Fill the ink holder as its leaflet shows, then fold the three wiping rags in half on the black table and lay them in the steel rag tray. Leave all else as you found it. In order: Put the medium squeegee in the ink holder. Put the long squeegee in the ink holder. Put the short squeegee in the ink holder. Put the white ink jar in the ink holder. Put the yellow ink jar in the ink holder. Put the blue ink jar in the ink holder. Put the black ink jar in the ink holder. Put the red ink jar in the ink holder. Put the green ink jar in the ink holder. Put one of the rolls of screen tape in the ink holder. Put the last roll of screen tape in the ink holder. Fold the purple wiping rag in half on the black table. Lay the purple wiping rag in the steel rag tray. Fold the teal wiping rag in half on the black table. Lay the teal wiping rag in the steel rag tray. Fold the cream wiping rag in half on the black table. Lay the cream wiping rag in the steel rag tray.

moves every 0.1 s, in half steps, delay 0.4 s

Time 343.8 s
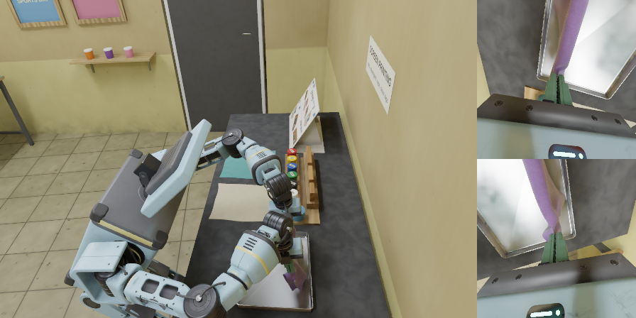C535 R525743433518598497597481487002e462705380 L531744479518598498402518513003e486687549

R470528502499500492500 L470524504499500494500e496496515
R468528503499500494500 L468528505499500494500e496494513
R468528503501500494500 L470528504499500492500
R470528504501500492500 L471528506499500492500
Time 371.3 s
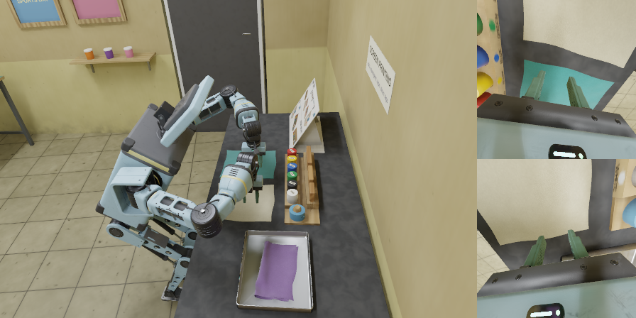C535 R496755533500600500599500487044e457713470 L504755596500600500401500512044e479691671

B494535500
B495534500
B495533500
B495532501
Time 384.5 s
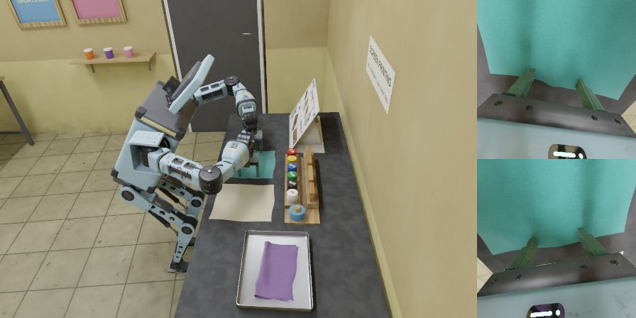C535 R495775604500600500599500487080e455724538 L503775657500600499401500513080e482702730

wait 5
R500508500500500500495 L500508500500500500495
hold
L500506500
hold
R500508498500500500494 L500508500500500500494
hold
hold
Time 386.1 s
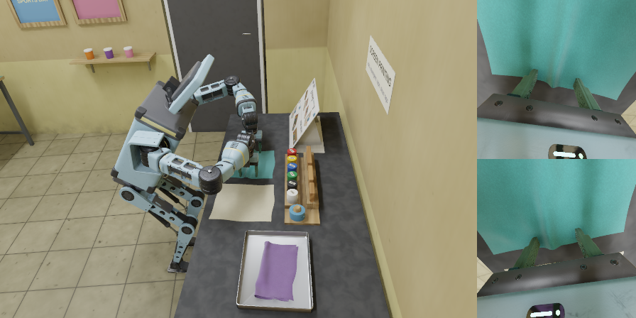C535 R495775604500600500599500487071e455724538 L503775657500600500401500513071e482702730

hold
R502508498500500500495 L502506500500500500494
hold
R502508498500502500497 L502508500
hold
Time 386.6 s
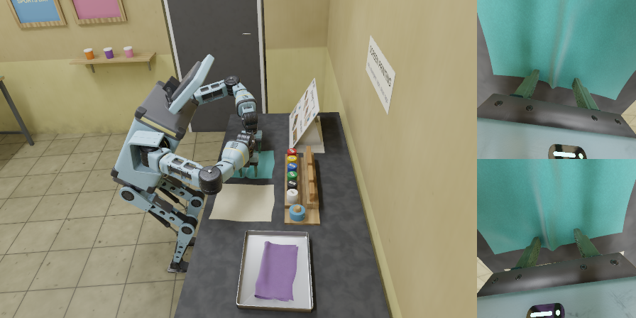C535 R494775604500600500599500487065e455724538 L503775657500600500401500513065e482702730

R502508500500500500496 L502508500500500500495
hold
hold
hold
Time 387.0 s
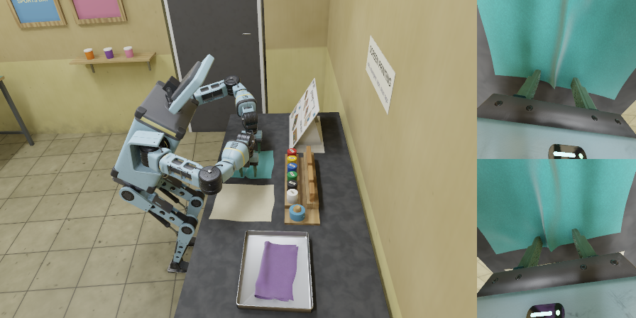C535 R494775604500600500599500486059e455724538 L503775657500600500401500513060e482702730

R502510500500500500494 L500508500500500500494
hold
R502508498
hold
hold
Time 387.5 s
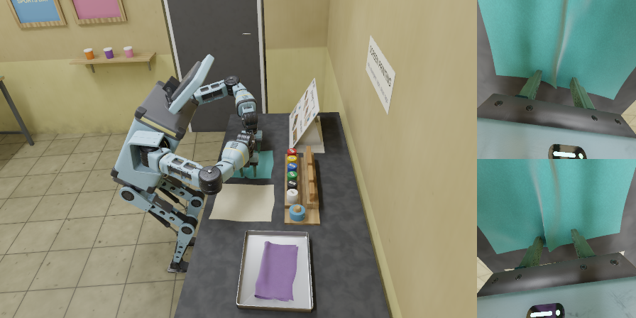C535 R494775604500600500599500486051e455724538 L503775657500600500401500513051e482702730

hold
R502508500500500500494 L502508502500500500494
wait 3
R500508498500500500494 L502508500500500500493
hold
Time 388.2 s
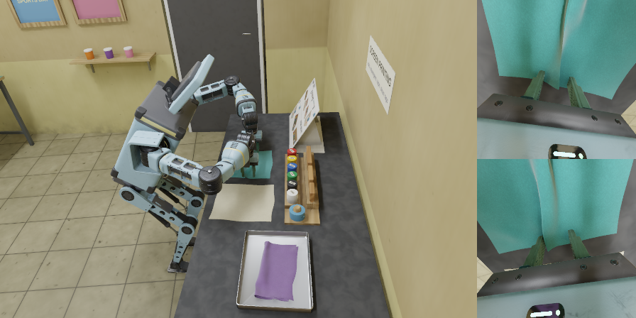C535 R495775604500600500599500487045e455724538 L503775657500600499401500513046e482702730

R502510498500500500497
hold
R502508498498500500495 L500508502502500500494
hold
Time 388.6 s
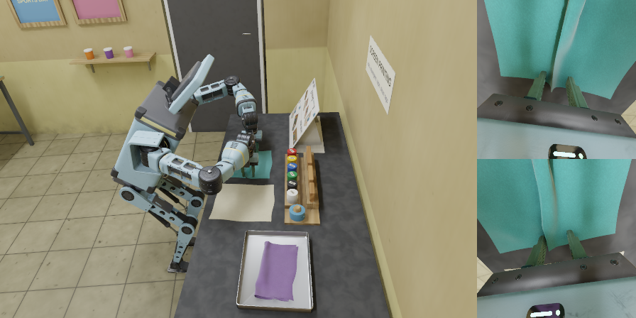C535 R494775604500600501599500487040e455724537 L503775657500600499401500513039e482702730

hold
hold
R502508500500502500494 L502508500500500500494
hold
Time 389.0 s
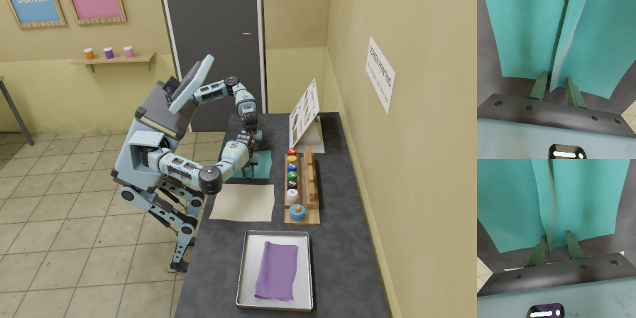C535 R494775604500600500599500487034e455724538 L503775657500600500401500513034e482702729

R502510500500500500500
hold
R502508500500500500493 L502508500500500500494
hold
hold
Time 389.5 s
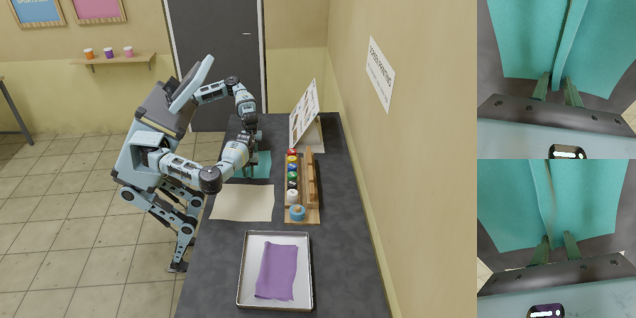C535 R494775604500600500599500486029e455724538 L503775657500600500401500513029e482702729

hold
R502508498500500500494 L502508500500500500493
hold
hold
hold
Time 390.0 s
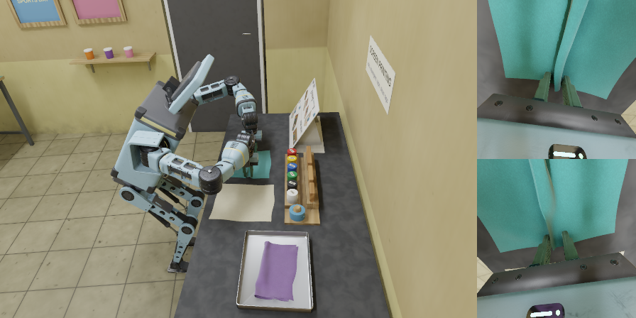C535 R494775604500600500599500486023e456724538 L503775657500600500401500513024e482702729

R502510498500500500493 L502508502500500500494
hold
R502508498
hold
R502508498500502500496 L502508502500500500496
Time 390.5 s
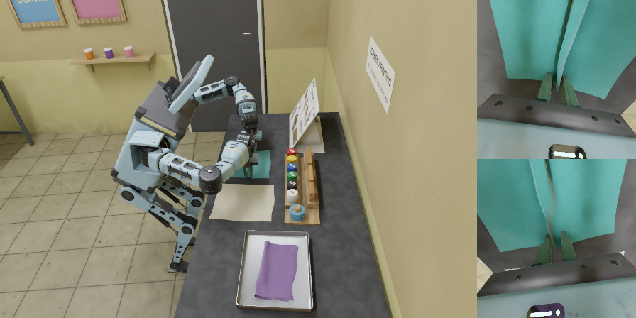C535 R494775604500600500599500487013e455724538 L503775657500600500401500513013e482702729

hold
R502510498 L500508500500500500497
hold
R502508498
hold
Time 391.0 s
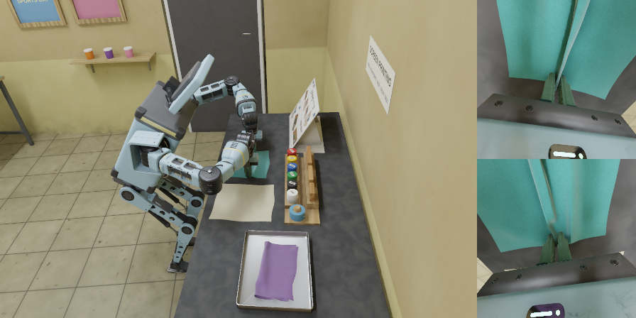C535 R494775604501600500599499486007e455724538 L503775657500600499401500513009e482702730

hold
R502508498500500502495
hold
hold
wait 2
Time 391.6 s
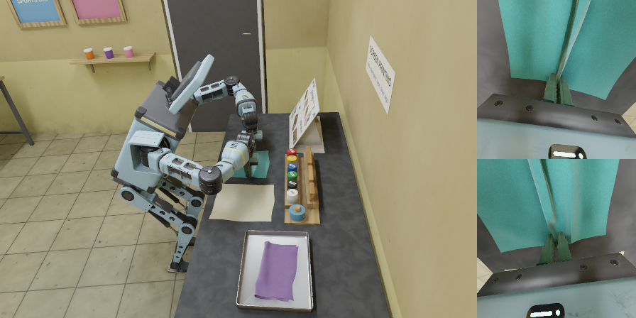C535 R495775604501600500599499486007e455724538 L503775657501600499401501513004e482702730

R500510498498500500500
hold
R500508498
hold
hold
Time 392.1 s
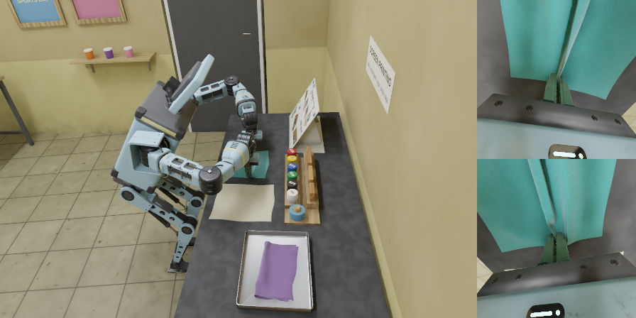C535 R495775604500600501599500486003e455724538 L503775657501600499401501513004e482702730

hold
hold
hold
hold
hold
hold
hold
hold
R500510498
hold
R500508498
hold
L498510502
hold
L498508502
hold
hold
hold
hold
hold
hold
R500510498
hold
R500508498
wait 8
R500510498
hold
R500508498
hold
L498510502
hold
L498508502
hold
hold
L498506502
R500504498 L498504502502500502500
R500500498 L498500500
R500494498 L500494500
R502486498500500500500 L502484502
R506478497 L506476501
R510472497500500498500 L508470501502502500500
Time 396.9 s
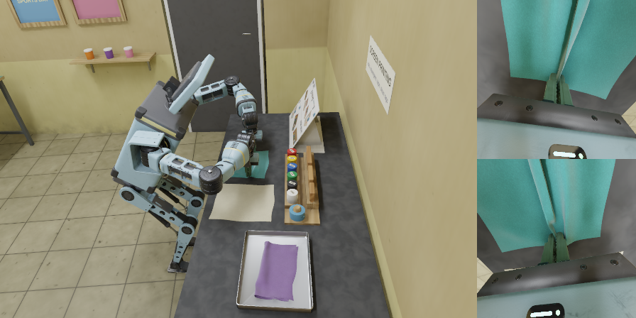C535 R495775604500600500599500486003e456724538 L503775657500600500401500513003e482702730

R514468496499500496500 L512468498502502498500
R516464496499500496500 L516464496499500496500
R518460496497500494500 L518460496499500494500
R520458497497500494500 L518460498
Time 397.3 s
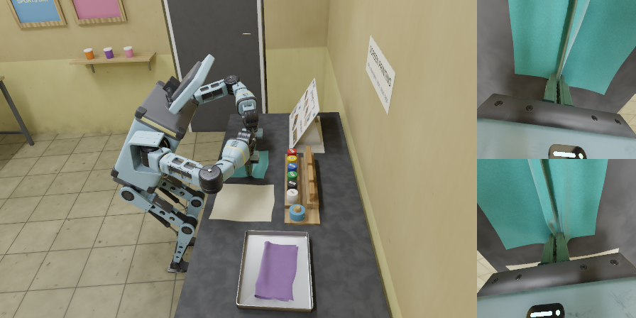C535 R496771604500600500599500486003e456723538 L504771657500600500401500513003e481701730

R520460497499500496500 L520462497499500496500
R522462495499500496500 L524462497499500494500
R524464495499500494500 L524464497
R528466496 L526464497499500496500
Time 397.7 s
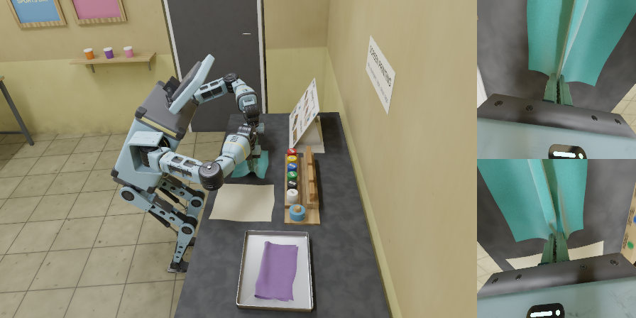C535 R499763603504600500599496487003e456719538 L507762656503600500401503514003e481697729

R530468496499500496500 L526466497499500496500e497480490
R530468496498500496500 L528468496499500496500
R530468496498500496500e506474513 L530470496501500496500
R528470496499500496500 L530472496501500496500
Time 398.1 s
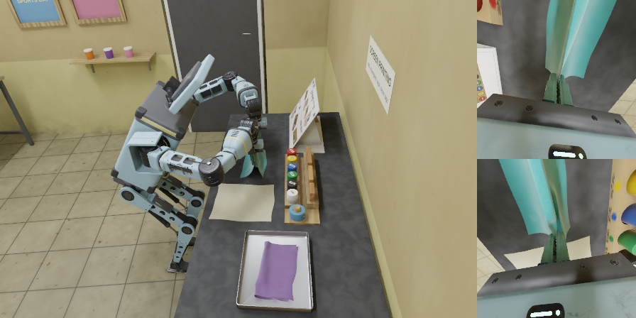C535 R504754603508600500599492486003e457715540 L512754655506600499401506514003e480694728

R530468494499500496500 L530472496499500496500
R530470494499500496500 L528472496499500496500
R528472496499500496500 L528472496499500496500
R524476497499500496500 L524476497
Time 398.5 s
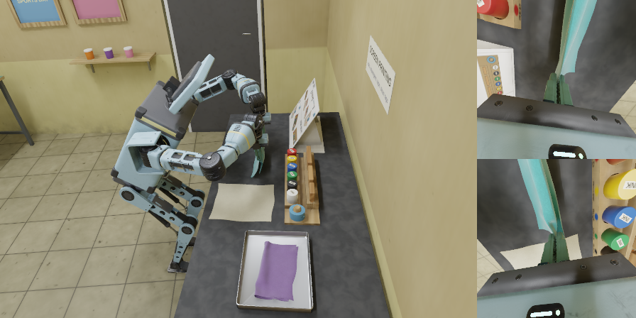C535 R511747602510600499599490487003e459710543 L519747654509600500401509514003e480691725

R520480497 L518480498500500498500
R514486498 L512486498
R508492499498500498500 L508492501500500498500
L504496501
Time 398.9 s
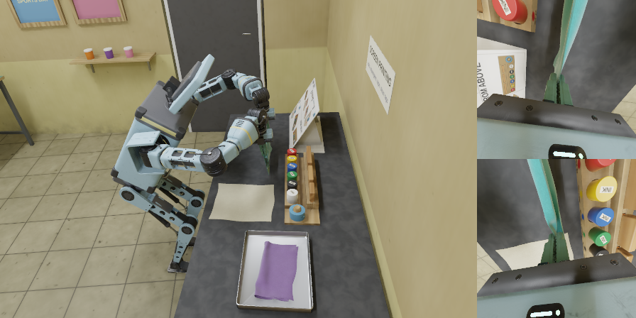C535 R516741601512599499598488487003e460706546 L524742654511599499402511514003e480689722

hold
hold
hold
hold
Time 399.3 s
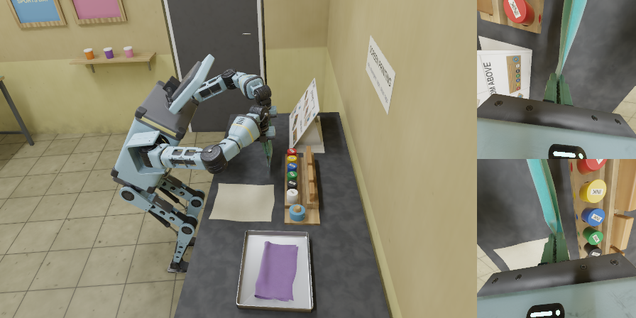C535 R520738601514599498598486487003e461705548 L527738653512599499402512514003e480688720

hold
hold
hold
hold
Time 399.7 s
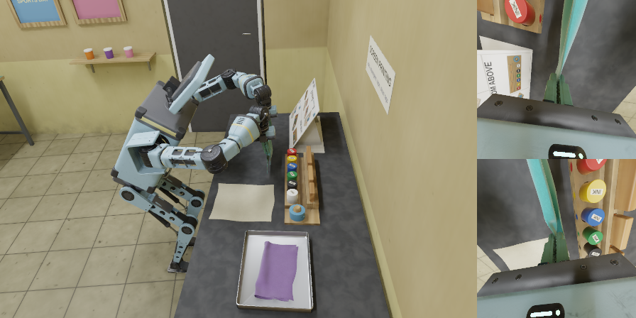C535 R520738601514599498598486487003e461704548 L527738653513599499402513514003e480688720

hold
hold
hold
hold
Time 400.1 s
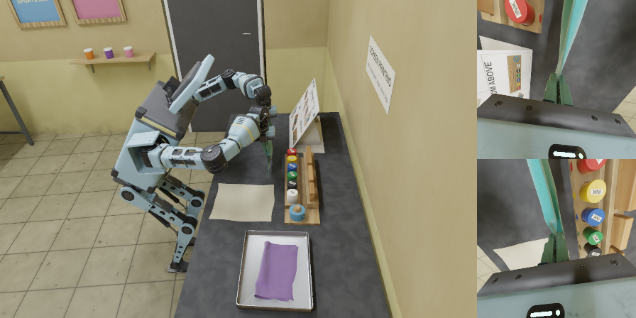C535 R520738601514599498598486487003e461704548 L527738653513599499402513514003e480688720

hold
hold
hold
hold
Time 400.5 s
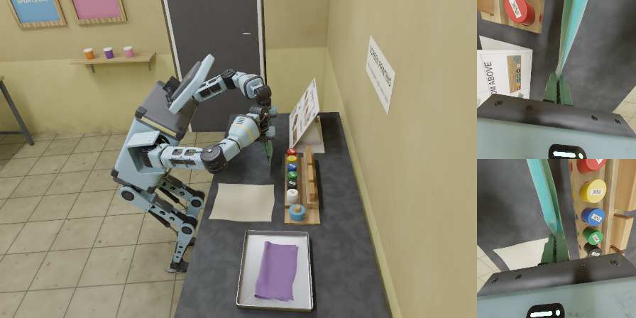C535 R520738601514599498598486487003e461704548 L527738653512599499402513514003e480688720

hold
hold
R498502500 L498502500
R496506501 L494506501
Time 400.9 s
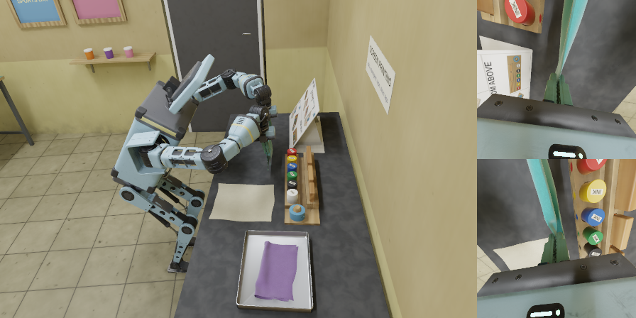C535 R520738601514599498598486487003e461704548 L527738653512599499402513514003e480688720

R490512501 L490512501500498498500
R484518502 L484516502
R480522503502500498500 L480520503
R478524505 L476524503500500498500
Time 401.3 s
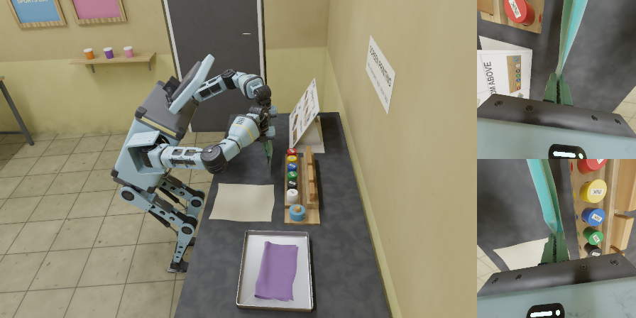C535 R519738601514599498598486487003e461705548 L527738653513599499402513514003e480688720

R474524505500500498500 L474524505499500496500
R470524506 L470522506499500496500
R469522506499500496500 L468522504499500496500
R467522506499500496500e490504481 L468524504499500496500
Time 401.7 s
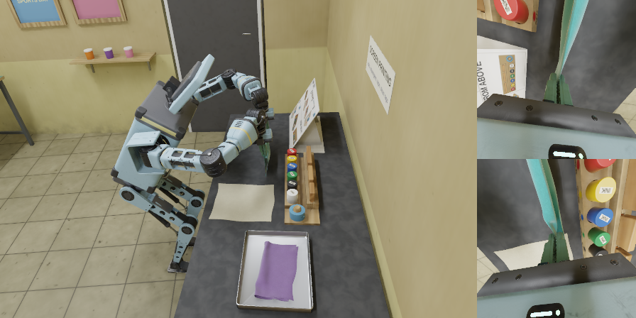C535 R516742601515599499598485487003e460707545 L523742654514599499402514513003e480689723

R467522506499500496500 L466524504499500496500
R466522504499500494500 L464522505499500494500
R466526502499500494500 L464524505499500494500e494496515
R466526502499500494500 L466526504499500494500
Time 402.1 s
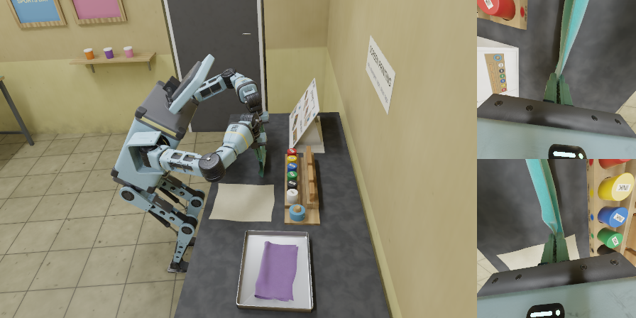C535 R509748603517599498598483487003e458710542 L517748655517599498402517513003e479690727

R466528502499500492500 L466528504499500494500
R464528505499500492500 L464528505499500492500
R464528505499500492500 L465528507499500492500
R466526504499500492500 L466526504499500494500
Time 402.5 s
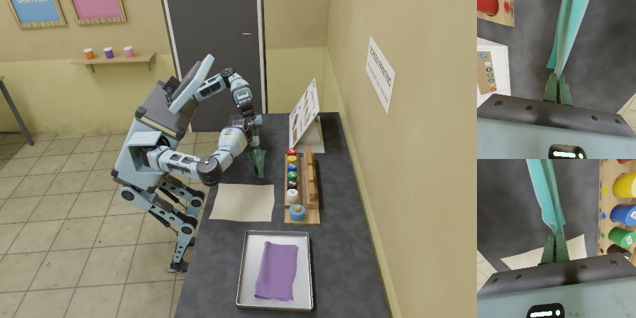C535 R502753604521598498597479487003e456712538 L509753656522598498403522513003e478690731

R470524504497500494500 L470524504499500494500
R472522502498500496500 L474522503499500494500
R474520501499500496500 L476522503499500494500
R474518503499500494500 L476520503499500496500
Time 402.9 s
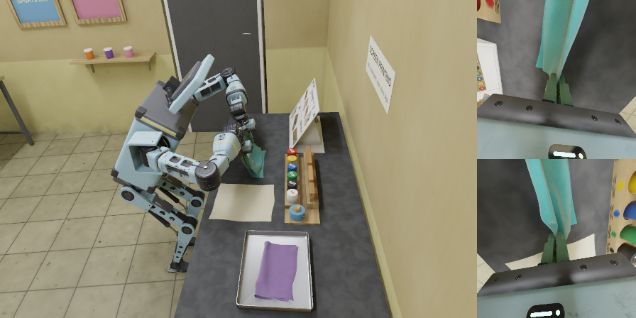C535 R494759605528596497595472487003e454716534 L501759657527596497405527513003e478691734

R474518505499500494500 L476518503499500496500
R474520505499500496500 L478518503499500496500
R476520503499500496500 L478518503499500496500e501500496
R478520503499500496500 L478518505499500496500
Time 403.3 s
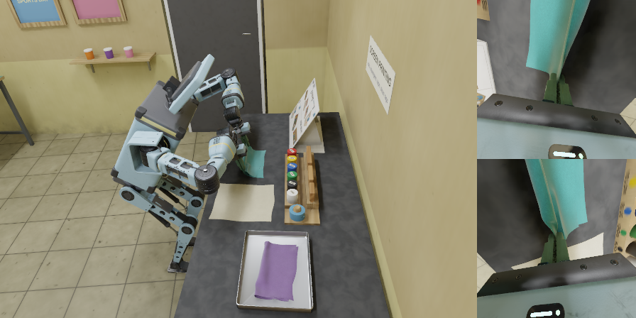C535 R488764605531595496594469487003e453719533 L495764658532595496406532513003e478693735

R480518503499500496500e500504500 L480516503499500496500
R482514502499500496500 L482514502499500496500
R488510502 L486510502
R494508501500500498500 L492508501502500498500
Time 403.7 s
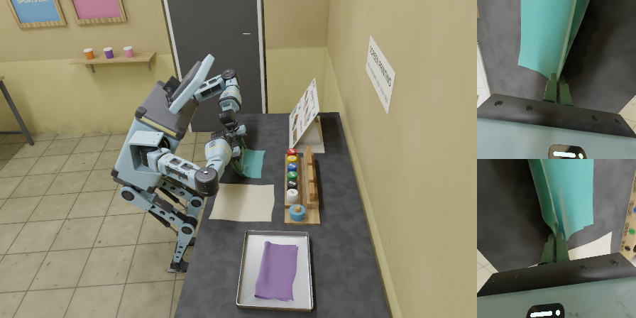C535 R482768606535594496593465487003e452721532 L490768658534594496407535512003e478694735

R498504500 L496504501
L498502500500500500500
hold
hold
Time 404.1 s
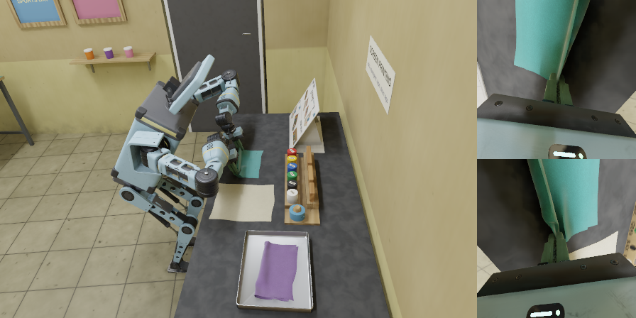C535 R479771607537593496592463487003e452723532 L487771659537593495408537512003e479695734

hold
R500498500 L500498502
R500496500501500504514 L498496502501500504510
R498492500499500506510 L496494501501500506500
R496490501499500508517 L494490499501500508517
R494490501502500512500 L492490499502500512500
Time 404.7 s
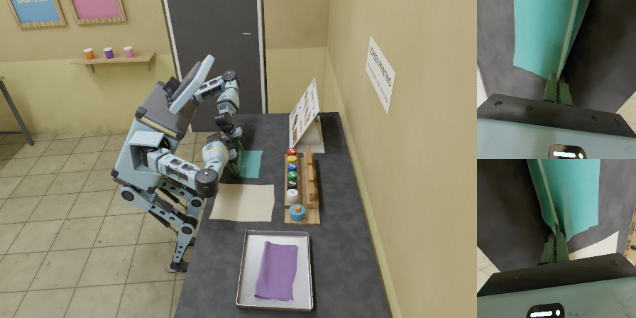C535 R479771607537593496592462487003e452723532 L487771659537593495408537512003e479695733

R492490499502500514522 L492490501502500514513
R492490499502500514500 L492490501502500516500
R490490499502500516505 L490488501502500518505
R488488502503500520500 L488486502501498520500
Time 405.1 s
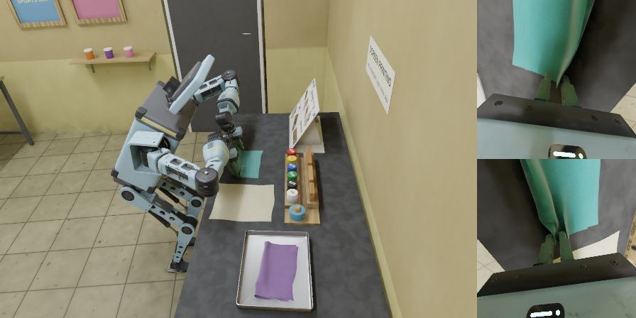C535 R478770607534594495593465487013e452722533 L486770659534594496407534513020e479695734

R490486501503500522500 L488484502501500522500e496494502
R492484501503500524500 L490484501503500522500e498492500
R492484501503500524500 L492486501503500522500
R494490501502500518500 L494490501502500518500
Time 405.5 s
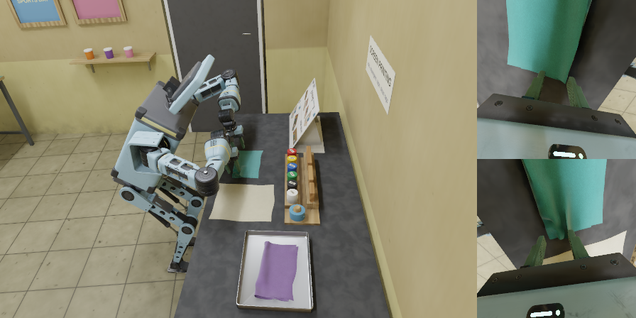C535 R476768607523597497597477487044e452721532 L484768659522598497403522513043e478694735

R498494500501500510500 L496494501502500512500
R500496500
R500498500500500502500
L500500500
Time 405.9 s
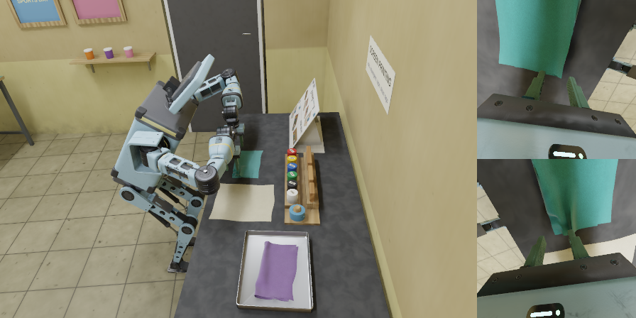C535 R475765607507600499599493486044e453720533 L482764659507600499401507513044e478693736

hold
R500502500500500500503 L502500500500500500503
R506502497 L506502499
R514504496500500500487 L514504498500500500488
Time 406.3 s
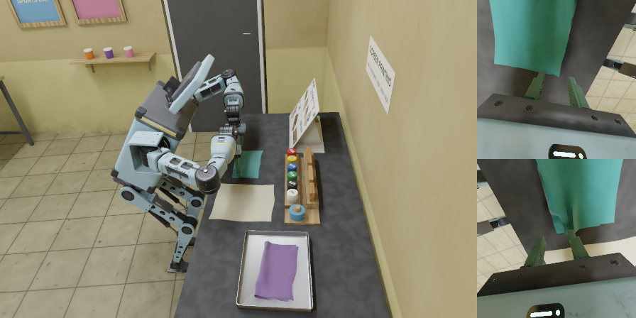C535 R474763607500600500599500487044e453720534 L481763659500600500401500513044e478694736

R526508497 L526508497
R534510498500500500489 L536512495502500500489
R538510497 L542514495
R538512497500500498494 L541512493500500500494
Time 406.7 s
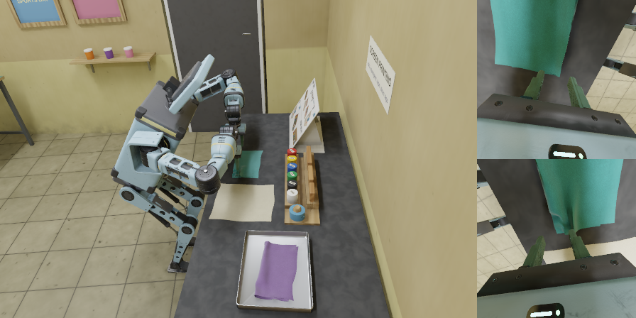C535 R474763607500600500599500487047e453720534 L481763659500600500401500513047e478694736

R536512495 L537512493
R532512496500498500496 L534514496500500500495
R526514497 L530514496
R522516497500500500495e502500504 L524514497500500500495e503502492
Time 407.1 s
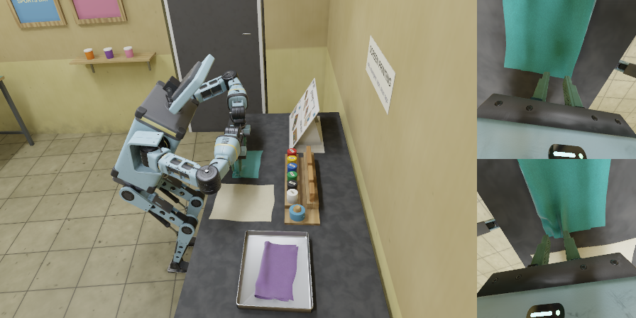C535 R481765606500600500599500487026e454721535 L489766658500600501401500513027e479696734

R520516497 L520512497
R518514496 L520510499
R514510498 L514510500
R510506501 L508506499
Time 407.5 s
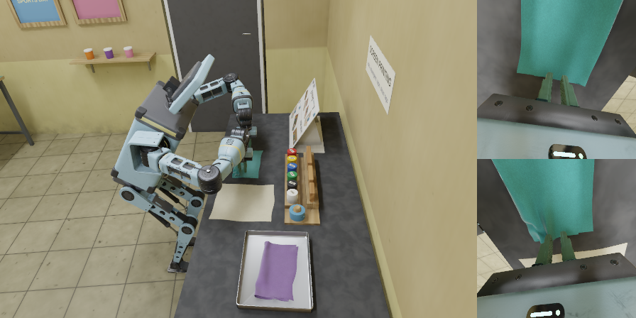C535 R488768605500600500599500488016e455722536 L496769657499600501401499513016e480699731

L504502499
R500502500500500498503 L502500500500500498503
R500500500 L500500500
L500500500500500500495
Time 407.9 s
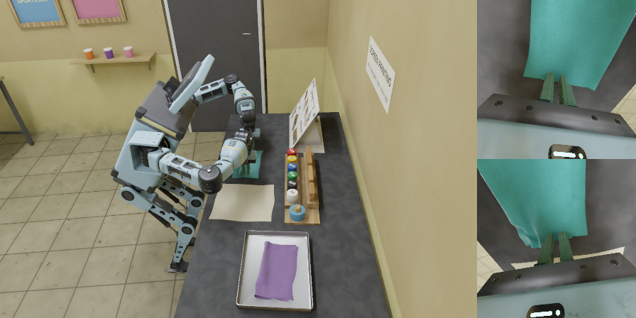C535 R492771604500600500599500487011e455723537 L500771657499600501401499513011e481700730

R500500500500500500496
R500500500
hold
hold
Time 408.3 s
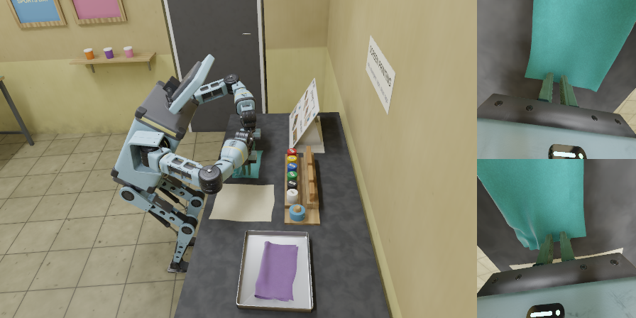C535 R493772605501600500599499487014e455723537 L501772657500600501401500513014e481700730

R500502500 L500502500
R500504500 L500504500
R500506500 L500506500
R500506500 L500508500
R500508500 L500508500
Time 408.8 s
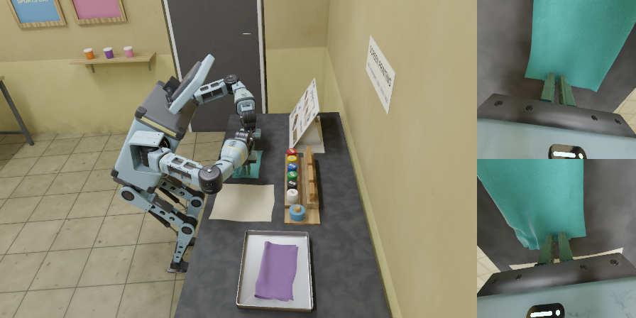C535 R493772605501600500599499487010e455723537 L501772657500600501401500513009e481700730

R500506500 L500506500
R500506500 L500504500
R500506500 L500506500
R500506500 L500506500
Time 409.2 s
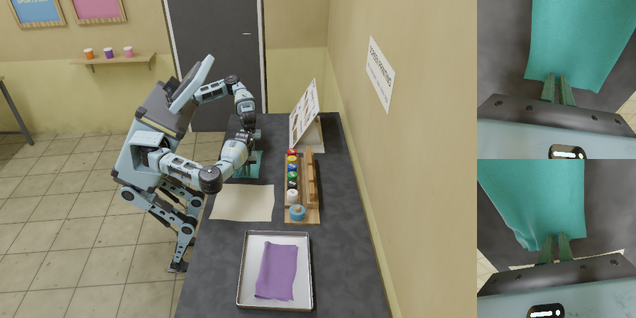C535 R493773605501600500599499487010e455724537 L501773657500600501401500513009e481701730

R500506500 L500506500
R500506500 L498506500
R500506500 L500506500
hold
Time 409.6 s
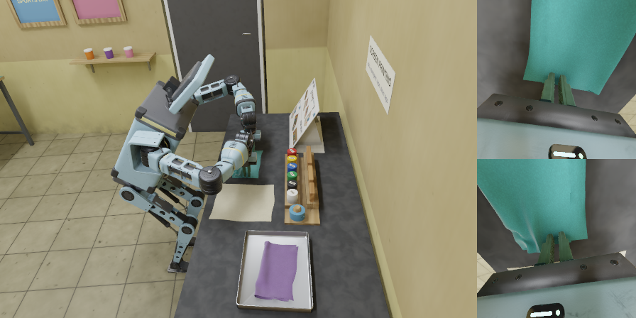C535 R493774605501600500599499487010e455724537 L501774657500600501401500513009e481701729

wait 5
R502506500 L502506500
R506506499 L506506499
R512506498 L512504498
R514506498 L516504498
R514504496 L516504498
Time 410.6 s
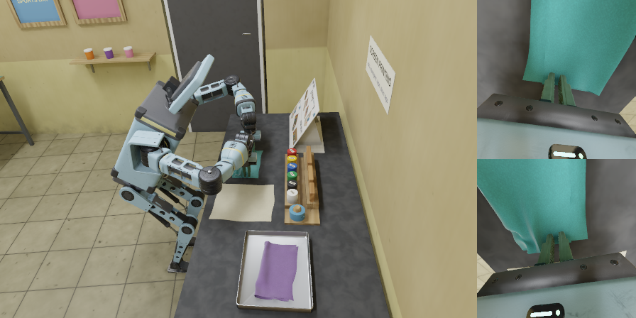C535 R493774605501600500599499487010e455724537 L501775657500600501401500513009e481702729

R514504496 L514506498
R514506498 L514504498
R514504498 L516504498
R514504496 L516504498
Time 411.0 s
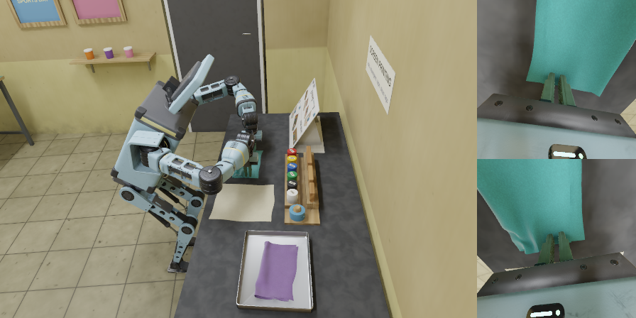C535 R494774605500600500599500487010e456724538 L503775657500600501401499513009e482702729

R514506496 L516504498
R514504498 L514506498
R514504498 L514504500
R510506499 L512504500
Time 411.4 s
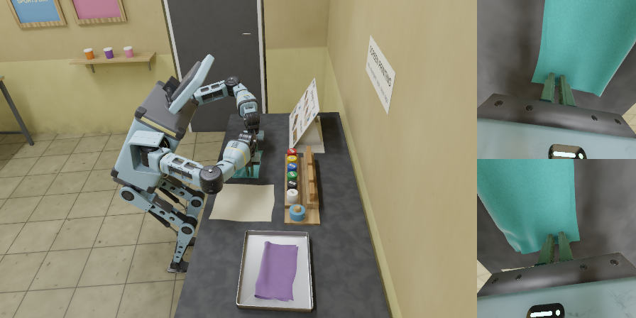C535 R497774604500600500599500487010e456724539 L505775656499600501401499513009e482703728

R506504499
L504504499
hold
hold
